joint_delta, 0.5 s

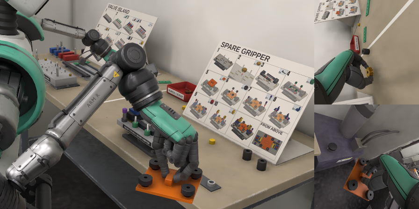R joints -7 74 41 138 59 -109 54, 371 -401 186, -8 -13 -99, 86 -51 0, 7, tips 15 36 123, 24 57 125, 6 58 125, -10 43 56, -22 41 51. L joints 75 103 -85 92 129 -31 -94, 459 591 36, 41 37 -83, -67 74 0, 14, tips 15 -25 124, 15 -65 125, 7 -44 63, -10 -41 57, -22 -41 51. Torso joints 228. Base. Camera 154 -1065 593, 24 90 -36, 97 -24 6

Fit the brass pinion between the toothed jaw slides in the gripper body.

R501501500500501499500493t508544473i494470482m498477486r500500500l500500500 L477525576635403484612486t501484495i502517495m500500500r500498499l501501500 B500500500
